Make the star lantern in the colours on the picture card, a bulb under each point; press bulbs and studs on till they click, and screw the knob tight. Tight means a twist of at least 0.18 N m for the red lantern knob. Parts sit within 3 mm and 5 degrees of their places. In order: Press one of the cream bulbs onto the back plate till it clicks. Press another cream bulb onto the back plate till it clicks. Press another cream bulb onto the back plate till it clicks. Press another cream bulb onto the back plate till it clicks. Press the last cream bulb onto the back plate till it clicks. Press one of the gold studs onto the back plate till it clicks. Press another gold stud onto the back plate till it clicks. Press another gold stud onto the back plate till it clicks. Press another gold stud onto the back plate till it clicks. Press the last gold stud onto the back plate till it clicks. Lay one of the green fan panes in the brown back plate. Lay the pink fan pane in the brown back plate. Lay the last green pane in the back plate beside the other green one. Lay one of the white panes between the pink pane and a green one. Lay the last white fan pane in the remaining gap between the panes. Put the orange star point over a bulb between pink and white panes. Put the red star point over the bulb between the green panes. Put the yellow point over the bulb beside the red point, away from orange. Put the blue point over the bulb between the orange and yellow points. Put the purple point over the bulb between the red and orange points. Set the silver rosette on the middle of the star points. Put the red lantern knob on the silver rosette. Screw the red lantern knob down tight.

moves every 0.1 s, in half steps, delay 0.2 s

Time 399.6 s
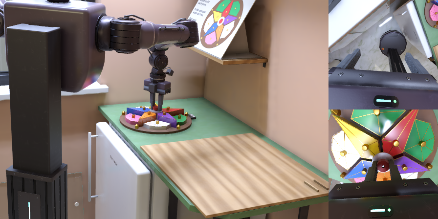C519 R499676770500600499578499437027e522580706 L384589750500600500596500473110e321517706

R499496497500606500500e497504503
R500496496500608500500e497500503
R500496496500608500500e497496501
R501496496500606500500
R501496498500602500500e497504503
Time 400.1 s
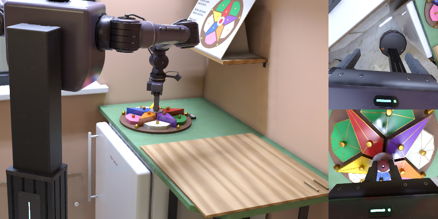C519 R499676770499600500485500401027e522581705 L384589750500600500596500473110e321516706

R501496496500586500500e495496507
R501496496500564500500
R501498496500550500500
R500498496500542500500
R500498496500536500500e495498507
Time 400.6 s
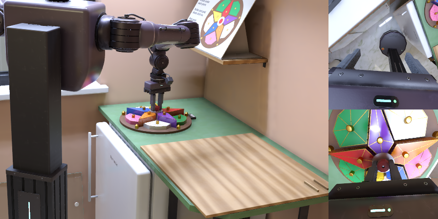C519 R499676771499600500419500442027e523581705 L384589750500600500596500473110e321516706

R501498496500530500500e494490511
R501498496500528500500
R501498498500530500500
R501498496499530497500
R501498496500530500500
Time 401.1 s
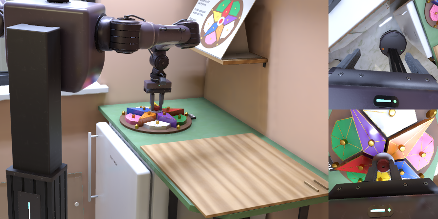C519 R499676771499600501404499471027e523581705 L384589750500600500596500473110e321517706

R501498496500530500500
R501498496500528500500
R501498496500528500500
R501496496500528500500
R501496496500522500500
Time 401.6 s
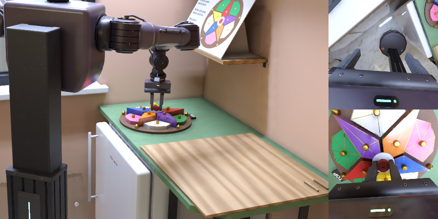C519 R499676771500600501400500498027e523583704 L384589750500600500596500473110e321517706

R501496496500516500500
R501496496500512500500e493498508
R501496496500510500500
R501496496500510500500
R501496496500512500500
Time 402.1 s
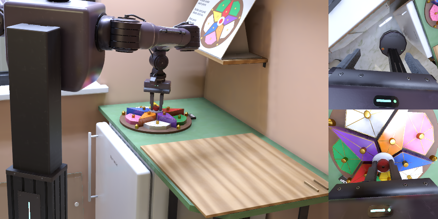C519 R499676771500600501401500514027e523584704 L384589750500600500596500473110e321517706

R501496496498512499500
R501496496498510499500
R501496496500510500500
R501496496500512500500
R501496496500512500500
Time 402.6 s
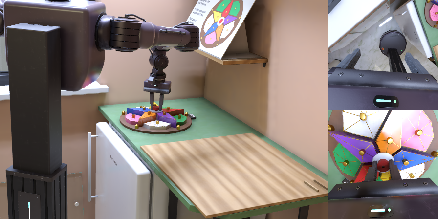C519 R499676771500600501403500523027e523584704 L384589750500600500596500473110e321516706

R501496496500512500500
R501496496500512500500
R500498496500498500500
hold
hold
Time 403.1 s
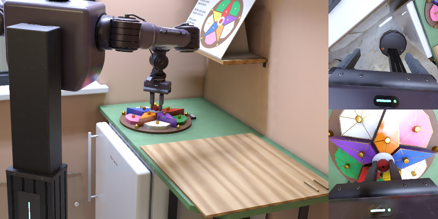C519 R499676771500600501405499532027e523584704 L384589750500600500596500473110e321516706

hold
hold
R500498496500498500515
hold
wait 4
R500496500
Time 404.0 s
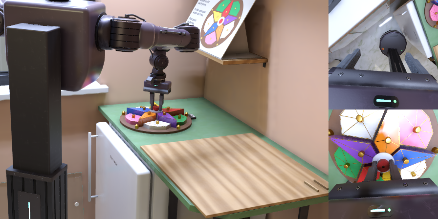C519 R499676770500600501405500530034e523584704 L384589750500600500596500473110e321516706

R500480500e499484504
R499460497e500466504
R499434497e502446505
R500416494e504426500
R503422486500498500500e501432496
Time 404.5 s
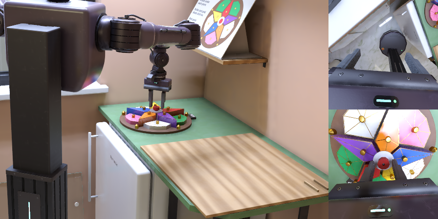C519 R499672770500600501404500529042e524581704 L384589750500600500596500473110e321516706

R502438484500494500513e503446492
R503460463498482499500e512454479
R508472443500472500500e522452463
R509484429500466500500e527460455
R507492424498464499500e528476453
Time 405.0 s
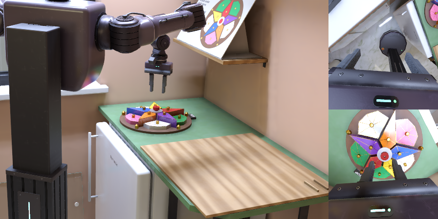C519 R500654766500600501403500522042e527563700 L384589750500600500596500473110e321516706

R510498422498464499500e528492453
R511502423500464500500e530500447
R511500429500466500500
R509498435498468499500
R505498453498476499500
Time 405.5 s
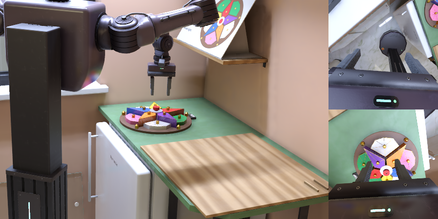C519 R503652746500600501401500488055e536557684 L384589750500600500596500473110e321516706

R502498471500486500500
R501498485500494500500
R500500496
hold
hold
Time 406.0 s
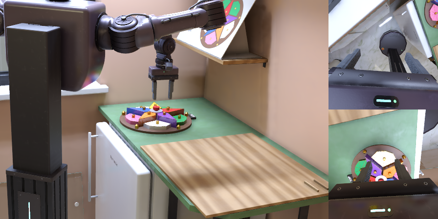C519 R504652735500600501405500469055e541558675 L384589750500600500596500473110e321516706

hold
hold
hold
hold
hold
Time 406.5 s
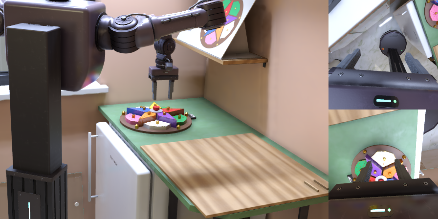C519 R504652735500600500405500470055e540558675 L384589750500600500596500473110e321516706

hold
hold
hold
hold
hold
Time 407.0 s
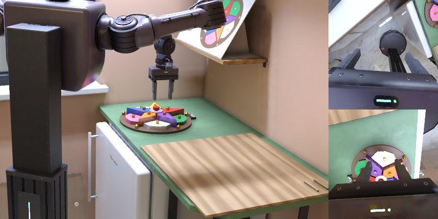C519 R504652735500600500405500470055e540558675 L384589750500600500596500473110e321516706

done
